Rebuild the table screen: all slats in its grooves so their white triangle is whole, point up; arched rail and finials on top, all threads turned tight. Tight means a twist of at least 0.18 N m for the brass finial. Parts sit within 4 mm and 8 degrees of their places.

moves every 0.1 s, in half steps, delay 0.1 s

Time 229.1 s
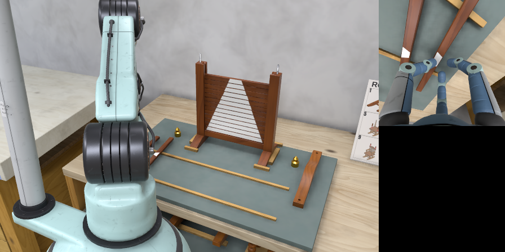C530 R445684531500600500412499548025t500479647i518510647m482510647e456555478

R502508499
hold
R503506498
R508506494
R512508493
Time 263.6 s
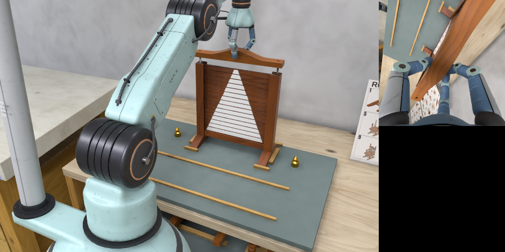C530 R538598541498600498546503589022t500471646i505513640m494513640e500552467

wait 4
R500504500501500502500
R500512500502500503500
R502516499
R500520500
R499520498
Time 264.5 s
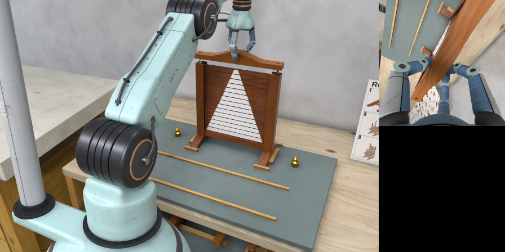C530 R539601541497600499546502589022t500471646i505513640m494513640e501550466

R500516500
R500508500
R500504500t500526489i486484487m514484488
Rt500509497i495494496m505494496
Rt500499500i501500500m499500500
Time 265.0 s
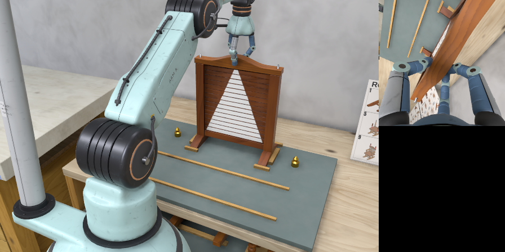C530 R538604541497600499546502589022t500471646i505513640m494513640e500549465

Rt500497500i503502501m497502501
Rt500496499i504502500m496502500
Rt500488500i521508504m480508504
Ri524506505m477506505
Rt500496500i519504504m481504504
